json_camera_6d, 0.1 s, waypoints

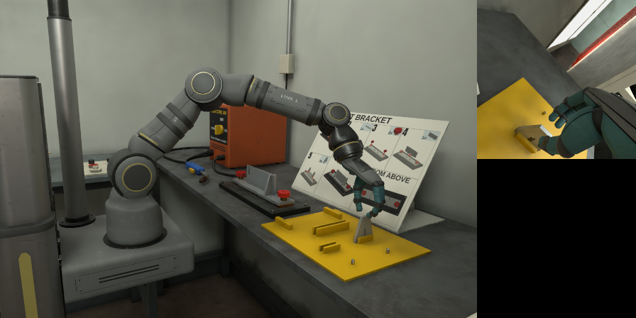R 281 111 756, -1 98 21, 47 19 -86, 24, tips 13 21 105, 18 57 105, 3 57 105. Base. Camera 336, 1 -98 -21
{"arm": {"position": [0.281, 0.111, 0.756], "rotation": [0.884, -0.090, 0.459, 0.468, 0.194, -0.862], "gripper": 0.024, "thumb": [0.013, 0.021, 0.105], "index": [0.018, 0.057, 0.105], "middle": [0.003, 0.057, 0.105]}, "base": [0.000, 0.000, 0.000]}

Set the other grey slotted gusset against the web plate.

{"arm": {"position": [0.280, 0.125, 0.759], "rotation": [0.884, -0.079, 0.461, 0.467, 0.193, -0.863], "gripper": 0.023, "thumb": [0.013, 0.021, 0.105], "index": [0.018, 0.058, 0.105], "middle": [0.003, 0.057, 0.106]}, "base": [0.001, 0.000, 0.000]}
